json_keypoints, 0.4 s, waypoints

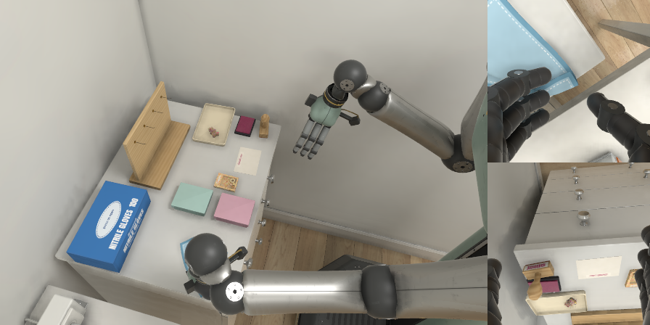R 419 -260 927, 25 0 -97, 0 100 0, 126, tips 0 -75 145, 23 74 147, 0 74 147, -23 74 147. L 560 232 858, 0 -1 -100, -74 68 -1, 35, tips 0 27 145, 23 -25 147, 0 -26 146, -23 -26 147. Camera 452 456 1714, 12 -57 -81, -97 -26 4
{"right": {"points": [388.4, -259.6, 1042.6, 418.8, -333.0, 926.7, 418.9, -186.9, 926.3], "thumb": [0.0, -75.3, 145.1], "index": [23.0, 73.6, 146.7], "middle": [0.0, 73.6, 146.7], "ring": [-23.0, 73.6, 146.7]}, "left": {"points": [559.5, 232.7, 978.5, 539.6, 250.5, 858.3, 579.9, 213.4, 858.6], "thumb": [0.0, 26.8, 144.9], "index": [23.0, -24.8, 146.6], "middle": [0.0, -25.7, 146.5], "ring": [-23.0, -25.6, 146.7]}}

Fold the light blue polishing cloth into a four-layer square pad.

{"left": {"points": [569.6, 210.4, 980.6, 549.5, 220.3, 860.5, 590.1, 199.2, 860.7], "thumb": [0.0, 21.6, 144.9], "index": [23.0, -19.9, 146.6], "middle": [0.0, -20.2, 146.4], "ring": [-23.0, -19.8, 146.6]}}
